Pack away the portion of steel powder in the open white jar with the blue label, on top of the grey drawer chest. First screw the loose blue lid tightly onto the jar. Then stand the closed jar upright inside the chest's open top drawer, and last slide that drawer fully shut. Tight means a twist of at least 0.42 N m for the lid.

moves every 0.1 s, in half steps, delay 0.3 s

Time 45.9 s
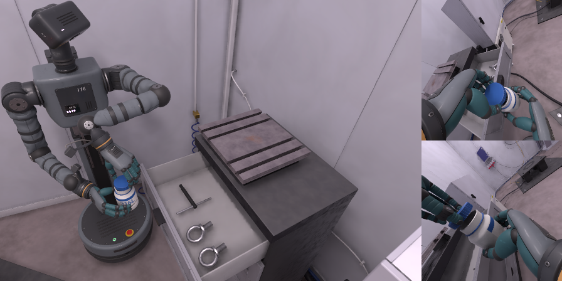C540 R434702408596514526525505403063t510509624i521585625m503587625r488588622l472579609e330700462 L434678409500600500409500542052t515485624i521417625m504419625r488425622l472416610e461624463

hold
L495502503500500498500
L491504504501500496500e490492492
L491506504501500496500t505461488e488482492
L490506502501500496500e488484492
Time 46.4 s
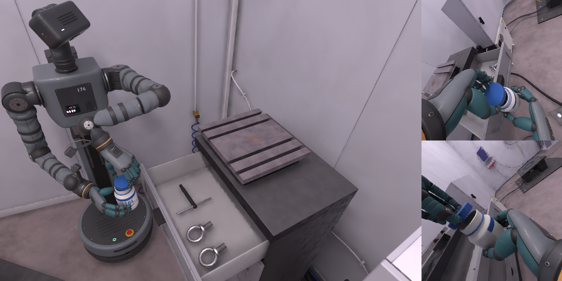C540 R434702408596514526525505403063t510509624i521585625m503587625r488588622l472579609e330700462 L434678409500600500409500542052t513485624i521417625m504418625r488425622l472417610e461624463

hold
hold
L498502502500502500500
L498506502500504500500
L498508502500508500500
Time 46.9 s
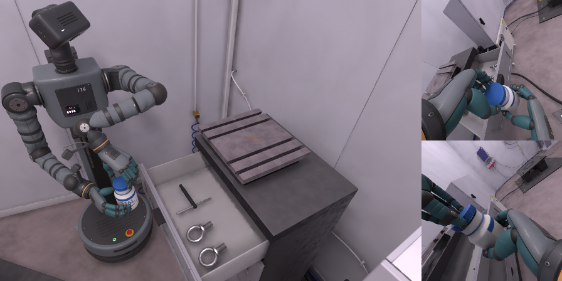C540 R434702408596514526525506403063t510509624i521585625m503587625r488588622l472579609e330700462 L433680409503600501409503542052t514485624i521417625m504419625r488425622l472417610e459621461

L498508502500514500500
L499508504500520500500
L500508502500524500500
L498506502500530500500
L498502502500536500500
